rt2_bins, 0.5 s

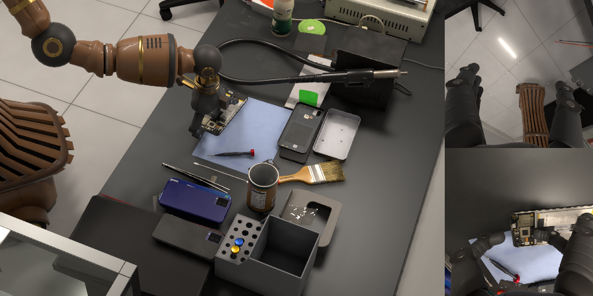R 513 -554 13, 4 3 -100, 80 59 5, 43, tips 0 -31 129, 23 99 132, 0 30 131, -23 100 131. L 699 237 192, 0 0 -100, 0 -100 0, 126, tips 0 76 145, 23 -74 147, 0 -74 147, -23 -74 147. Camera 52 -1708 1438, 25 58 -77, 93 -37 2

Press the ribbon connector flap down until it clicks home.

0 128 128 124 128 128 128 168 128 128 128 128 128 128 128 128 128 128 128 128 128 128 128 128 128 128 0 128 128 128 128 128 128 128 128 128 128 128 128
